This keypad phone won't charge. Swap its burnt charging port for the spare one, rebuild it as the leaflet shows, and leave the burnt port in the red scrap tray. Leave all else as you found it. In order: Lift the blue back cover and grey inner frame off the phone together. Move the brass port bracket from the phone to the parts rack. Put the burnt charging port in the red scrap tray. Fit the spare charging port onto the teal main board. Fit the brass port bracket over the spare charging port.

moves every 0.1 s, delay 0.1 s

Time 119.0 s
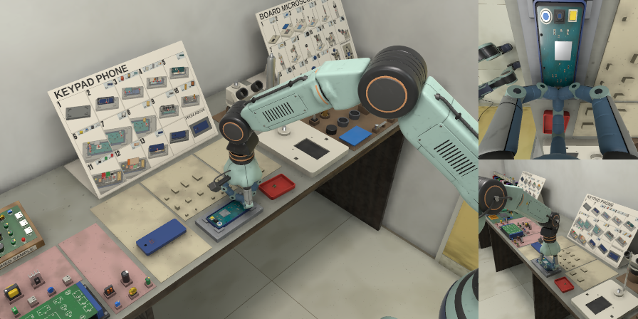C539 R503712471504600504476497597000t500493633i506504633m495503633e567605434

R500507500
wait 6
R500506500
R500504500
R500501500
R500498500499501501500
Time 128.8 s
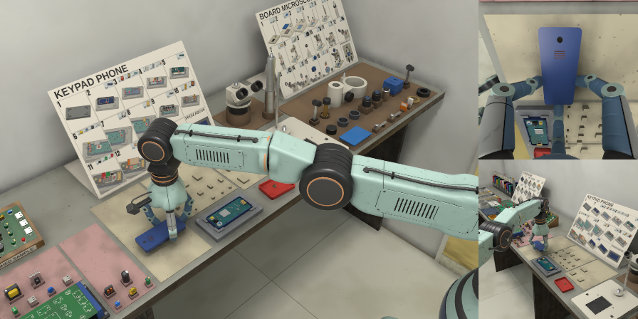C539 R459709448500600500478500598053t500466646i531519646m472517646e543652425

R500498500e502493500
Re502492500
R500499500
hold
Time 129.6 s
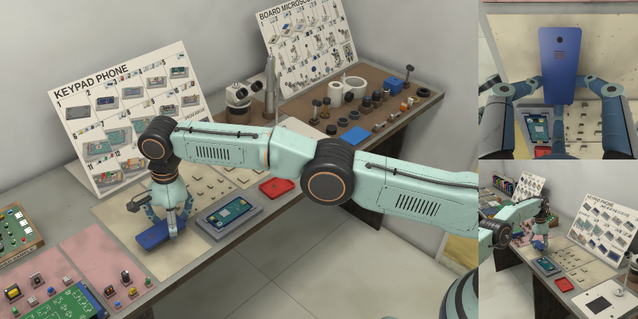C539 R459708448500600500478500598053t500466646i531519646m472517646e543649425

R504493503
R507492504
R510492504
R514493506
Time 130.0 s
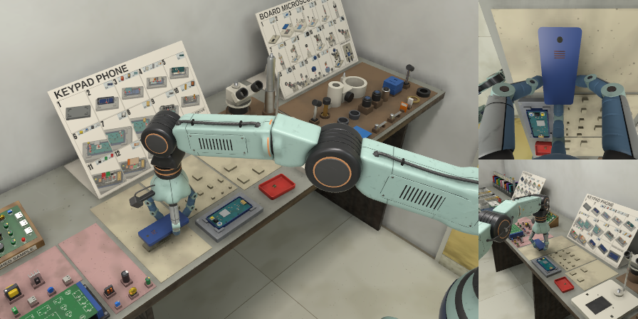C539 R462705450500600500478500598053t500466646i531519646m472517646e545641426

R519495508
R524496511
R527496512499500501500
R529496513
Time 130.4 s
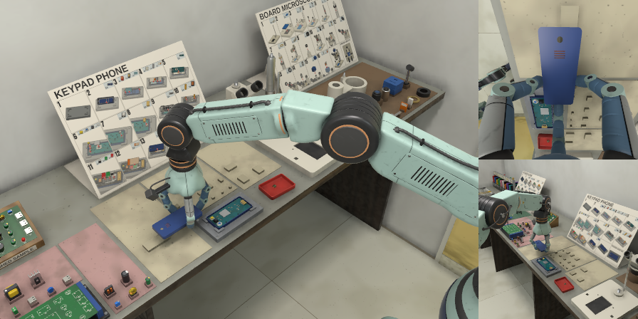C539 R471703453500600500478500598053t500466646i531519646m472517646e551625428

R530497514
R531499514
R531500514
R529500514500499500500
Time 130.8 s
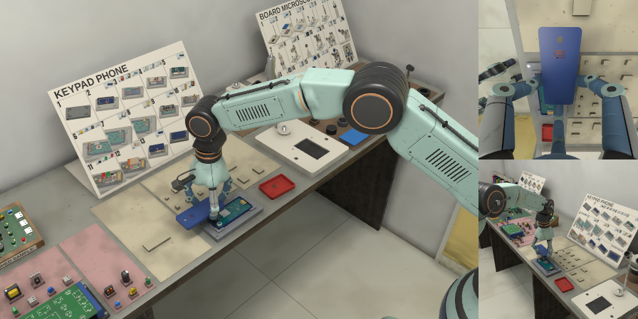C539 R484703459499600499478501598053t500466646i531519646m472517646e560611430

R527501514
R524502512
R520503510
R515504508
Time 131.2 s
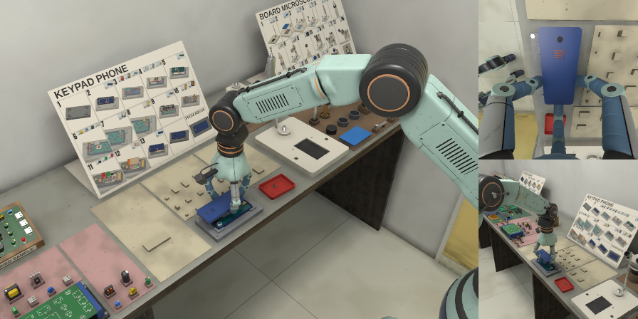C539 R495703465499600499477500597053t500466646i531519646m472517646e566603432

R511505506
R506506504
R502506502
R500505500
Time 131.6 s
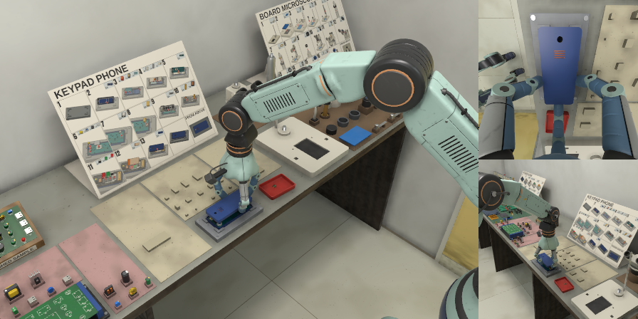C539 R499706467499600499477501597053t500466646i531519646m472517646e568601433

hold
R500501500
hold
hold
hold
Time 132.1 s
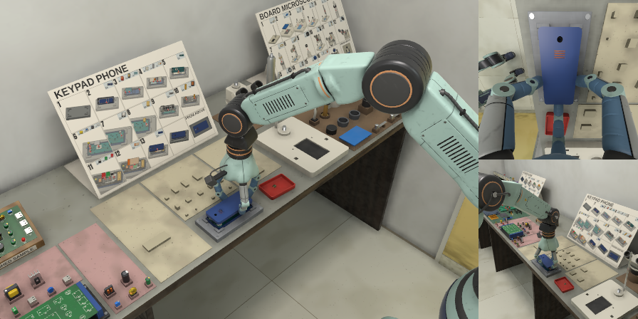C539 R499707467499600499477501597053t500466646i531519646m472517646e568602433

R500500500
R500501500
R500502500
R500503500
R500503500
R500503500500501500500
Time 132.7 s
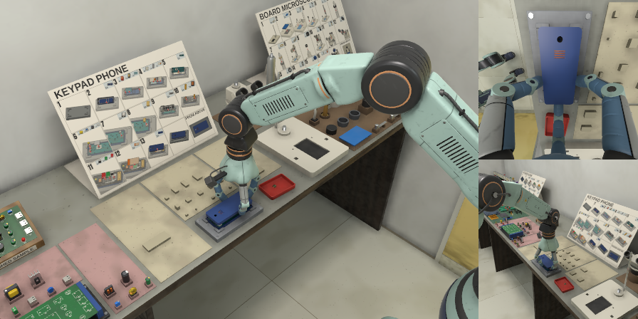C539 R499708467499600499477501597053t500466646i531519646m472517646e568602434

R500502500
R501502499
hold
R500500500
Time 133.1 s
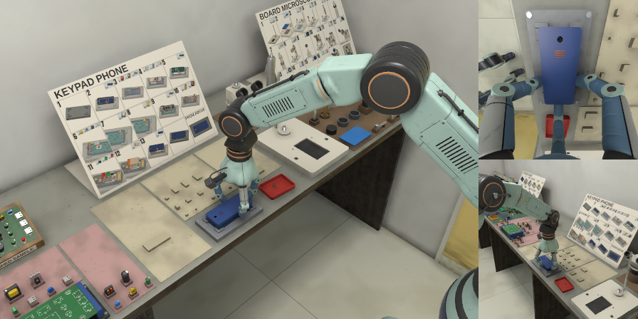C539 R500709467499600499478501598053t500466646i531519646m472517646e567603434

hold
hold
Ri490492497m507496498
hold
R500500500500499500500
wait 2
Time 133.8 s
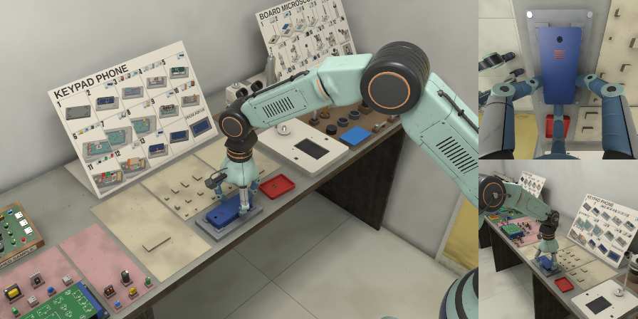C539 R500709467499600499478501597053t500466646i531519646m472517646e567603434

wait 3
R500501500
hold
R499501500
R499501500
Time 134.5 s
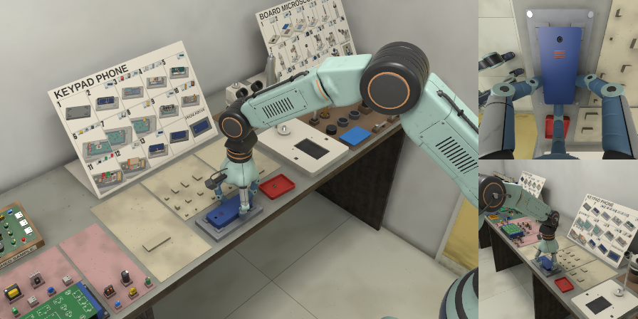C539 R500709467499600499477501597053t500466646i531519646m472517646e567603434

R500501500
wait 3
R500501500
hold
hold
R500501501
R500502501
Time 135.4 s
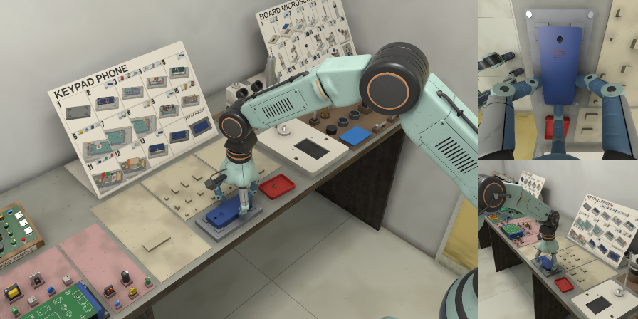C539 R499710467499600499477501597053t500466646i531519646m472517646e567603434

hold
hold
Rm506497499
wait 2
Rt500504499i495496498m503498499
Rt500499500i499500500m500500499
Rt500498500i502501500m498501500
Rt500496500i504502500m496502500
Rt500494500i506503500m493504501
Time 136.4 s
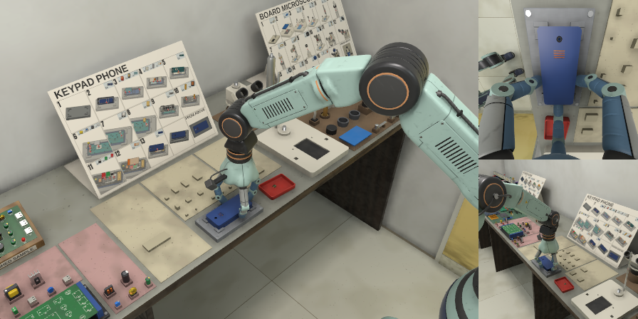C539 R499710467499600499477501597055t500464646i532519646m471517646e567603434

R500500500t500494500
Ri502501500
Rt500499500
hold
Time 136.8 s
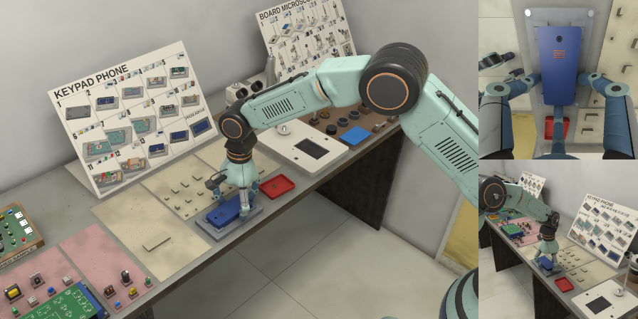C539 R499710467499600499477501597068t500458646i537522646m465521646e567603434

R500499500m499500500
R500497500
R499495499
R498493499
R498490499
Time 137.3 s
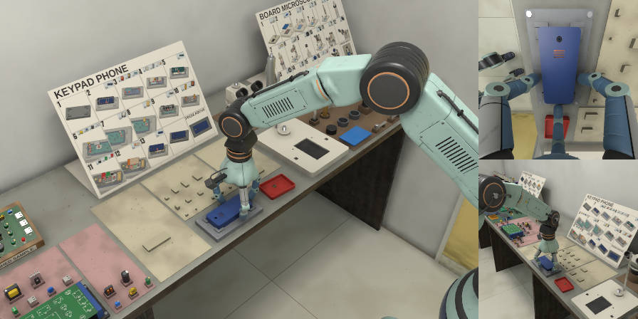C539 R499709467499600499477501597068t500458646i537522646m464521646e567603434

R498489498501500499500
R498491498
R498495498t500505500i496498500m504498500
R498498498
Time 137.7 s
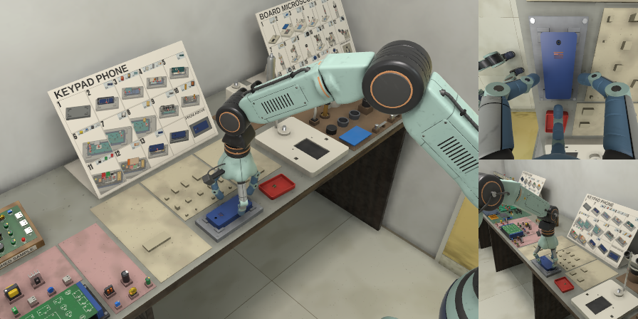C539 R498705467500600500477500597068t500458646i537522646m464521646e568602433

R496500497t500505500i496497500m504498500
R494501495t500505500i496497500m504498500
R493501494t500505500i496498500m504497500
R493500493t500505500i496498500m504497500
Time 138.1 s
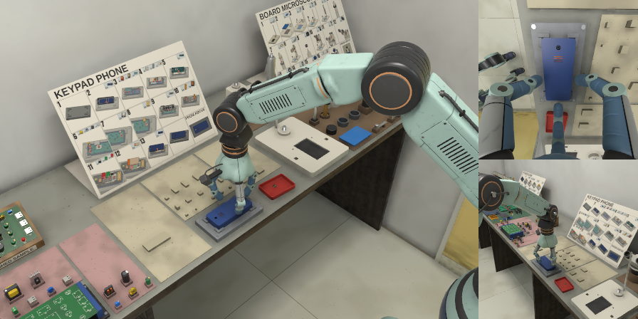C539 R497704465500600500477500597058t500464646i533519646m468519647e567602432

R494500494t500505500i496498500m504498500
R496500496t500505500i496498500m504498500
R498500498t500505500i496498500m504498500
Rt500505500i497498500m504498500
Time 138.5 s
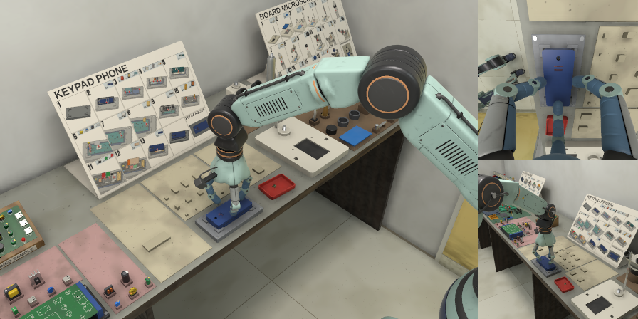C539 R494704463500600500477500597047t500470646i528517646m473516646e566603431

Rt500505500i497498500m504498500
Rt500505500i497498500m504498500
Rt500505500i497498500m504498500
Rt500505500i497498500m504497500
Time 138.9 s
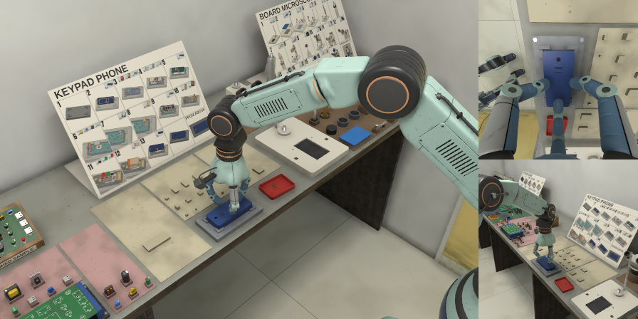C539 R494704463500600500477500597036t500477646i525514646m477513646e566603431

Rt500505500i497498500m504497500
Rt500505500i497498500m504497500
Rt500505500i501500500m504498500
Rt500505500m504498500
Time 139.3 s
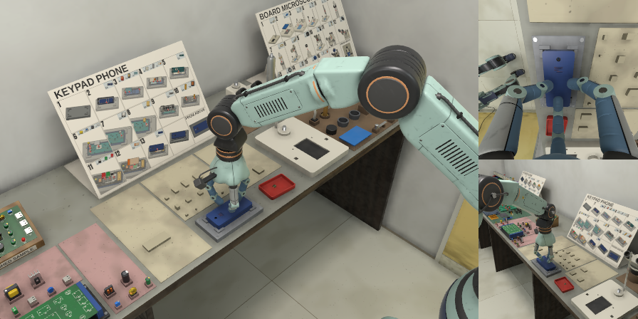C539 R494704463500600500477500597026t500483646i521512646m482510647e566603431

Rt500505500m504498500
Rt500505500m504498500
Rt500505500m504498500
R500501500t500505500m504497500
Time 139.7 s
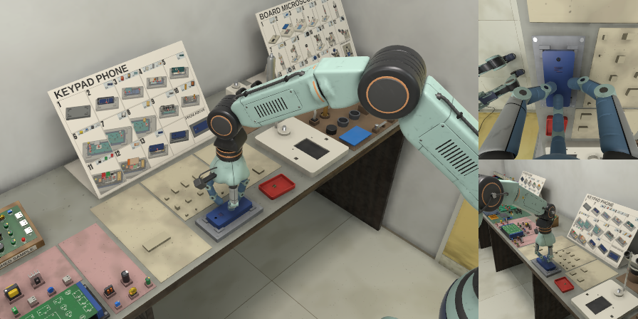C539 R494704463500600500477500597020t500489647i523513646m486508647e566603431

R500502500t500505500m504497500
R500503500t500504500m505497500
R500503500m505498500
R500504500m505497500
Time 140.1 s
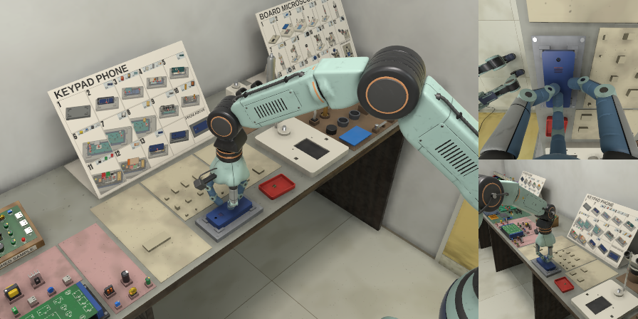C539 R494705463500600500477500597013t500495647i523513646m490505647e565604431

R500504500m502499499
R500505500t500506497i494497498m507495495
R500506500t500512494i487493495m514492491
R499507500t500517490i480489491m521488486
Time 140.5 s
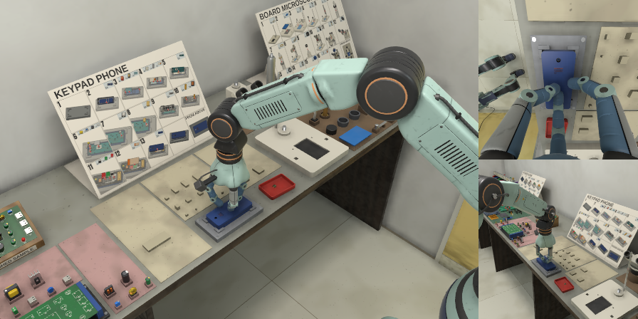C539 R494706463500600500477500597010t500495647i522512646m492505647e565604431

R499508500m521487485
R498509500
R498510500t500498501i505503506m503497501
hold
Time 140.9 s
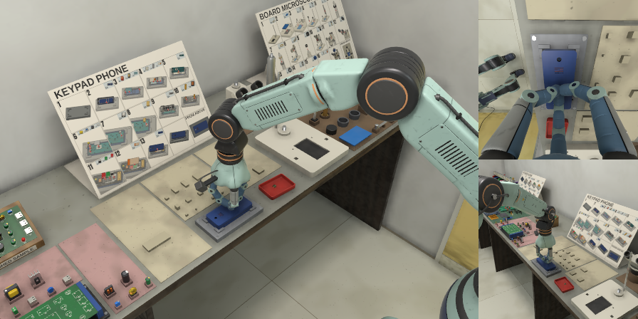C539 R495707463500600500477500597000t500498646i508505641m493505646e565604432

R498511500i504502505
Ri499499502
Ri496498500
Ri496497500
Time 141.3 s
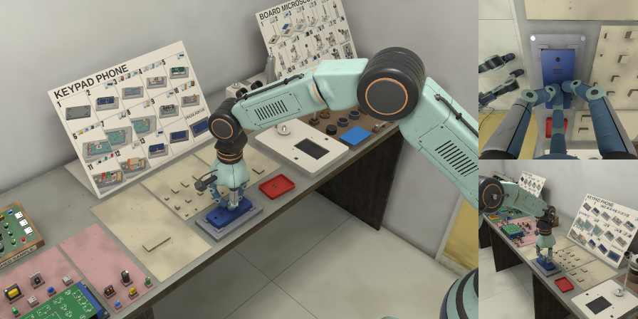C539 R494706463500600501477499597002t500495647i513508647m493504647e565604432

Ri495497500
Ri496497500
Ri495497500
Ri495497499m502500499
Rt500503499i496498498m505499498
R500512498t500510495i489493493m513494493
R501511498t500515491i482489487m520490487
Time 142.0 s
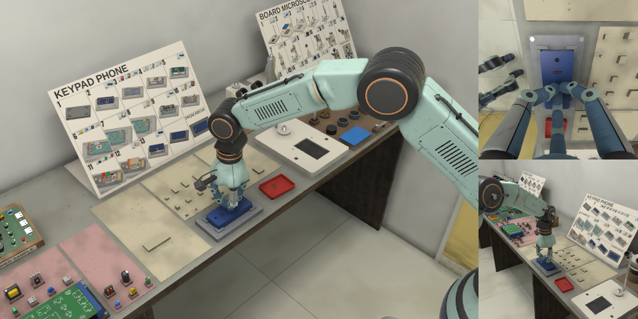C539 R494706463499600501477499597000t500494647i508505647m492503647e565604432

R500508499t500517489i480488485m523487484
R499504499t500516490m522487485
R499501499
R498498499
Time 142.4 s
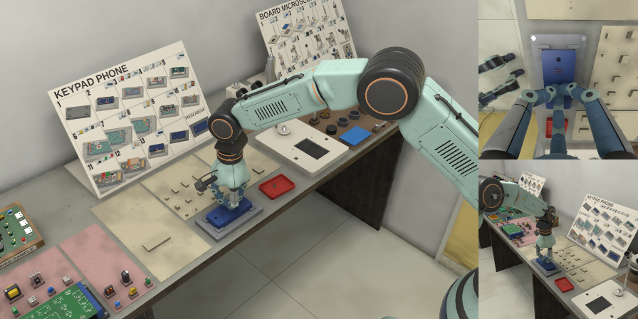C539 R494707463500600500477500597000t500496646i506505646m493504646e565604431

R499496500
R500496500
R501497501t500511493i486490489m517489488
R502499502t500491499i503500497m498500496
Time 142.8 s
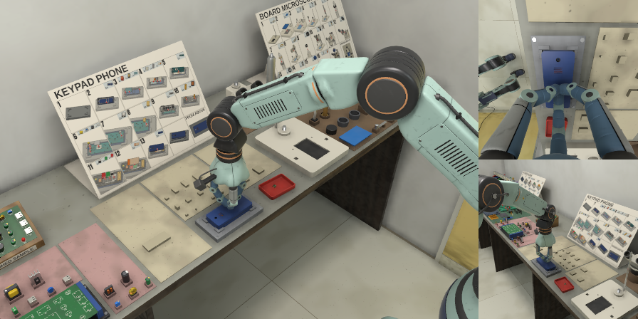C539 R494705463500600500477500597000t500496646i506505646m494505647e565604431

R504500504t500469501i524512501m477512500
R506499505t500466501i530517502m475515501
R508499506t500474501i527515502m473516502
R508499507t500486499
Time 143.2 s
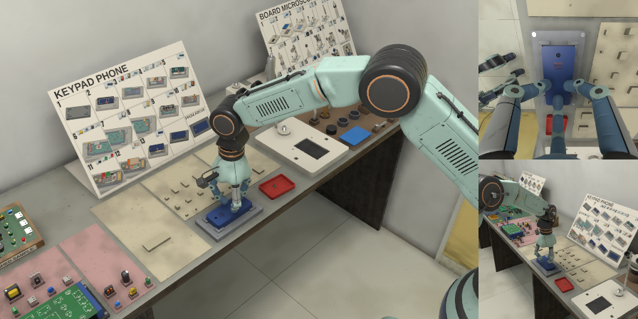C539 R496705464500600500477500597036t500472647i522513646m479512646e566603432

R507500507
R505500505
hold
R501500501
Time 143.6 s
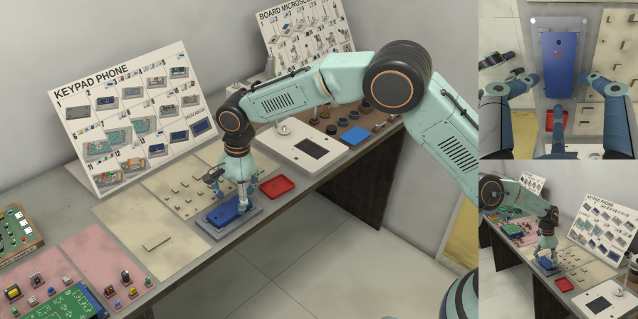C539 R499705467500600500477500597068t500458646i537521646m464521647e568602433

hold
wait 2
R500501499
R500503499
R500505500
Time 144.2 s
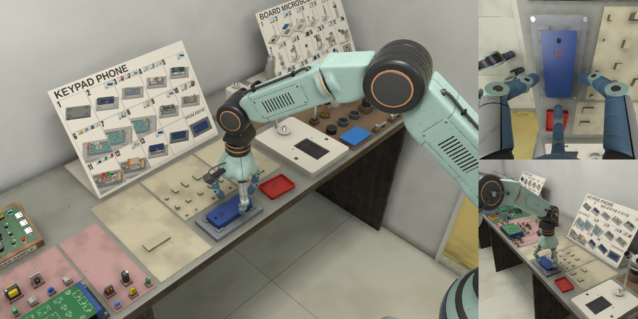C539 R499705467500600500477500597069t500458646i537521646m463521647e568602433

R500507500
R500508500
R500507500
R500505500
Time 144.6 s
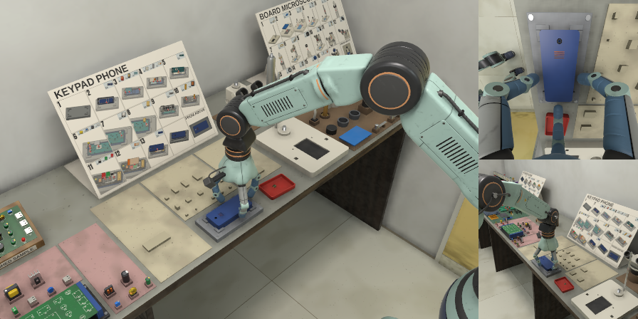C539 R499708467500600500477500597069t500458646i537521646m463521647e567603433

R500504500
hold
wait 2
Rt500504500i496498500m504498500
hold
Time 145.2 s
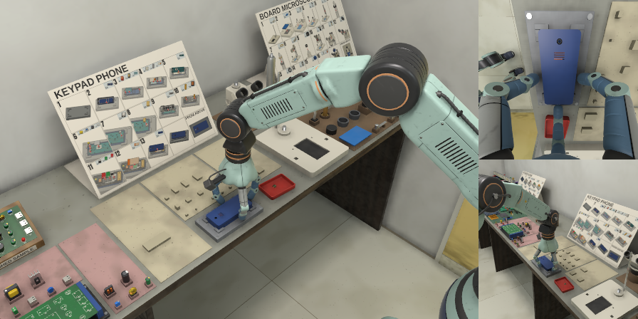C539 R499709467500600500477500597069t500458646i537521646m463521647e567603433

Rt500504500i496498500m504497500
Rt500504500i496498500m504497500
Rt500504500i496498500m504497500
Rt500504500i500500501m505498500
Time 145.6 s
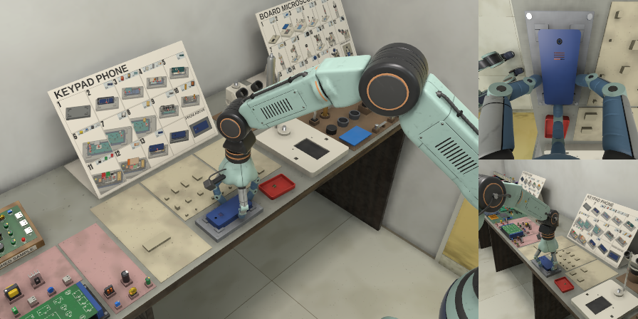C539 R499709467500600500477500597059t500463646i533519646m468518647e567603433

Rt500504500i501500500m501500500
Rt500501500i497498499m503499499
hold
hold
hold
Rm502499500
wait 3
R500499500
hold
R500499500
R500498500
hold
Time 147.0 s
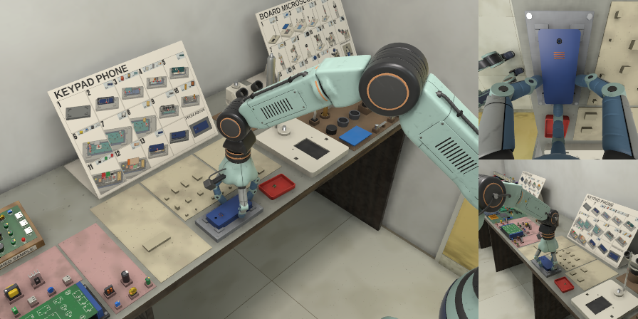C539 R499709467500600500477500597057t500464647i533519646m469518647e567603433

hold
Rm502498499
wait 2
R500500500
R500501500
R500502500i498498500
Rm502499500
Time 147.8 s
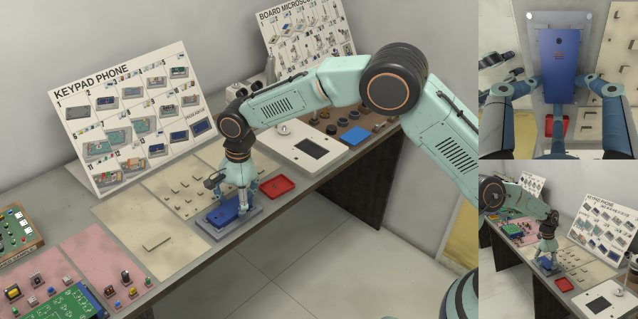C539 R499709467500600500477500597056t500464647i532519646m469517647e567603433

R500501499
hold
hold
R500501500t500502499i497497499m504498499
Rt500503499i496496499m505497499
hold
hold
hold
hold
R500500500
hold
R500499499
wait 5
R500499500
hold
Rm504498499
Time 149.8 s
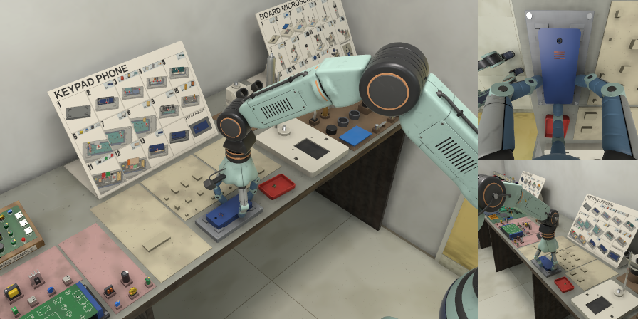C539 R499709467500600500477500597055t500465646i532519647m470517647e567603433

hold
R500498499
hold
R499499500
Ri496496499
R500500500
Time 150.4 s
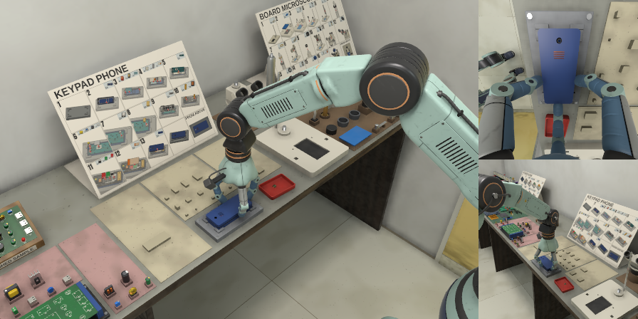C539 R499709467500600500477500597055t500465646i532519647m470517647e567603433

hold
Rt500505499i494495498m505497498
R500501500t500507498i492493497m509495497
R500502500t500505499i494494498m507496498
Rt500501500i498498500m502499500
R500501500t500498500i502501500m498501500
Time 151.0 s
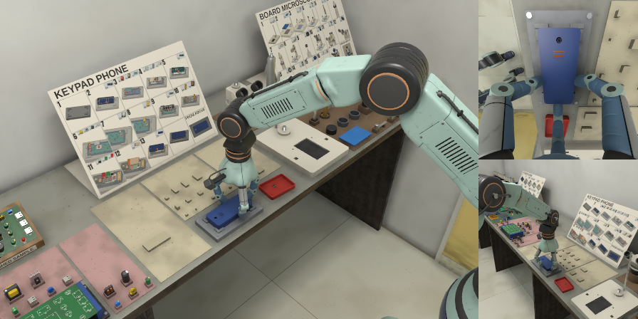C539 R499709467500600500477500597054t500465646i531518646m471516646e567603433

Rt500496500i503502500m496502500
Ri503502500
hold
Ri501500500m498502500
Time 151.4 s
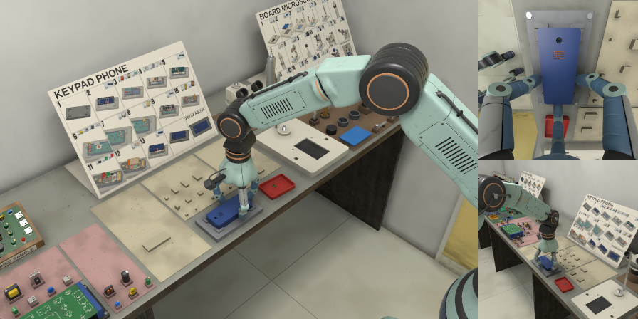C539 R499709467500600500477500597062t500461646i534520646m467518646e567603433

R500501500
R500502500
hold
hold
Rt500499500
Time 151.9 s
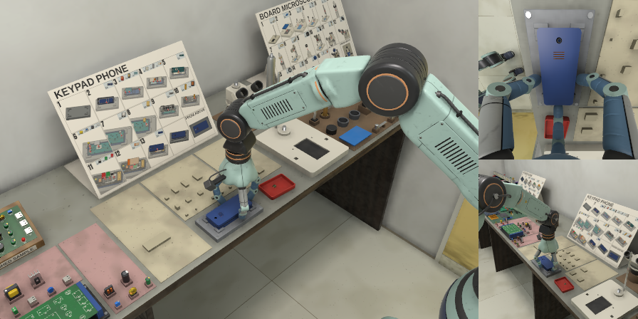C539 R499710467500600500477500597064t500460646i535520646m466520646e567604434

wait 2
Rt500504500i496498500m504498500
hold
Rt500504500i496498500m504498500
Rt500504500i501500500m504498500
Rt500499500i501500500m504498500
Rt500501500i497498500m502499500
Rt500504499i491495498m505496498
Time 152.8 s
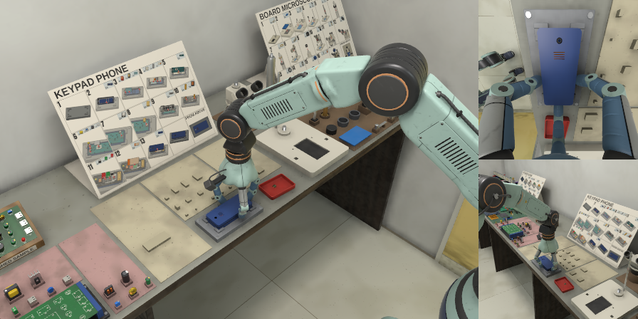C539 R499710467500600500477500597057t500464646i533519647m471518647e567604434

Rt500508498i488493497m509494497
Ri490494497
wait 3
R500499500
R500497500
R500496500
